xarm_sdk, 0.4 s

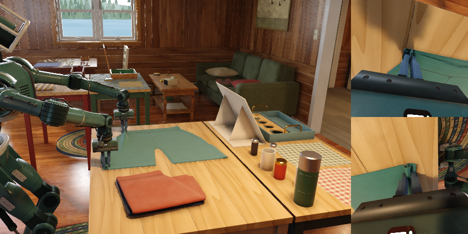R 457 -220 794, 1 0 -100, -100 4 -1, 11. L 590 196 796, 0 -1 -100, 100 -4 0, 6. Base. Camera 393 -1573 1462, 26 91 -31, 96 -27 1
right.set_servo_cartesian([456.5, -219.9, 794.4, -179.7, -0.2, -92.5])
right.set_gripper_position(81)
left.set_servo_cartesian([590.1, 195.9, 796.3, 179.8, 0.4, 87.8])
left.set_gripper_position(49)
base.move(0.0, 0.0, 0.0)

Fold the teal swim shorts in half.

right.set_servo_cartesian([443.2, -220.6, 813.2, -180.1, -0.3, -92.5])
right.set_gripper_position(43)
left.set_servo_cartesian([576.4, 198.0, 803.7, 180.1, -0.2, 87.3])
left.set_gripper_position(36)
